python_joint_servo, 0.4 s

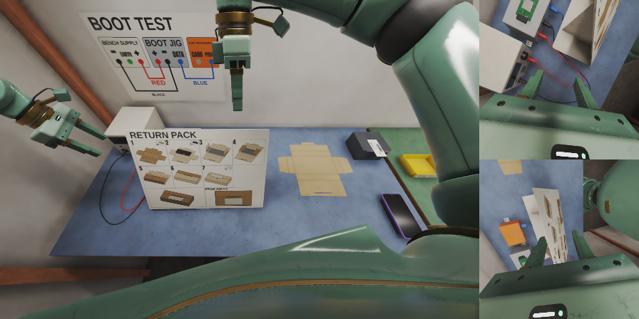R joints 108 22 -87 82 -110 131 -64, 443 -83 373, -31 5 -95, -94 14 31, 50. L joints 87 55 -84 73 139 -97 -46, 536 339 222, 0 -41 -91, -100 1 0, 60. Torso joints 375. Base. Head -13 55. Camera 123 -16 601, 56 -13 -82, -22 -97 0
right.servo_j([1.878, 0.380, -1.519, 1.436, -1.911, 2.291, -1.119])
right.gripper.move(0.050)
left.servo_j([1.511, 0.965, -1.468, 1.266, 2.423, -1.691, -0.809])
left.gripper.move(0.060)
torso.move(0.375)
base.move(0.000, 0.000, 0.000)
head.move(-0.226, 0.961)

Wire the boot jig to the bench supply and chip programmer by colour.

right.servo_j([1.894, 0.563, -1.487, 1.715, -1.919, 2.263, -1.072])
left.servo_j([1.531, 1.004, -1.466, 1.321, 2.434, -1.707, -0.770])
